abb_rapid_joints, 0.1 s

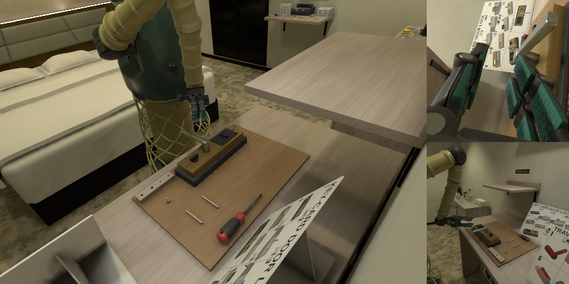R joints 123 -21 36 138 -122 -115 -88, 542 -14 147, 95 -31 2, 2 0 -100, 34. Torso joints 605. Base. Camera 1304 -264 620, -74 29 -61, 42 90 -9
MoveAbsJ [123.5,-21.1,35.8,137.7,-122.4,-114.9,-88.2], vmax, fine, tool0;
g_MoveTo 33.7;
Set_torso [604.9];
Set_base [0.0,0.0,0.0];

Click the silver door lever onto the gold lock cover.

MoveAbsJ [127.3,-19.5,39.4,139.9,-120.7,-114.9,-90.0], vmax, fine, tool0;
Set_base [-0.1,0.0,0.0];
